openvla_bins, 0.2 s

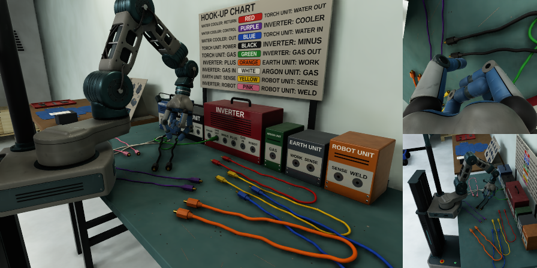R -100 7 1007, -16 99 -3, 82 15 55, 26, tips 0 -22 158, -14 0 124, 0 22 157, 24 0 96. Base. Camera 391, -2 -96 -28

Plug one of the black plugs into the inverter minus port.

127 128 126 133 55 134 41 128 128 128 128 128 128 128 128 128 128 128 128 128 128 128
